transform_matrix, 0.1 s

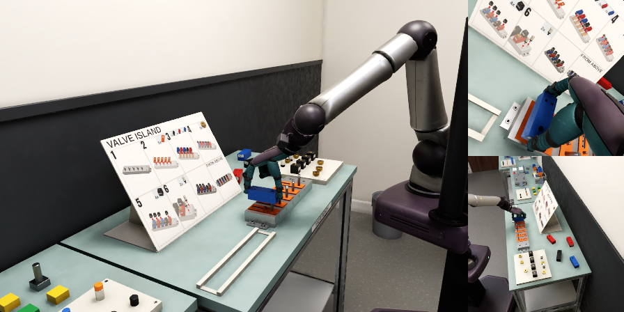R 289 471 90, 0 4 -100, 92 39 1, 81, tips 15 -2 125, 23 96 127, 6 93 126, -10 43 56, -22 42 51. Base. Camera -401 1072 472, 77 -56 -29, -60 -80 -3
matrix: -0.392 0.920 -0.003 0.289 0.919 0.392 0.044 0.471 0.041 0.014 -0.999 0.090; gripper: 0.081; thumb: 0.015 -0.002 0.125; index: 0.023 0.096 0.127; middle: 0.006 0.093 0.126; ring: -0.010 0.043 0.056; little: -0.022 0.042 0.051
base: 0.000 0.000 0.000

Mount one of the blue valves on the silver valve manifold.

matrix: -0.392 0.920 -0.003 0.288 0.919 0.392 0.044 0.470 0.041 0.014 -0.999 0.083; gripper: 0.066; thumb: 0.014 0.014 0.127; index: 0.024 0.092 0.128; middle: 0.006 0.081 0.125; ring: -0.011 0.042 0.056; little: -0.021 0.041 0.052
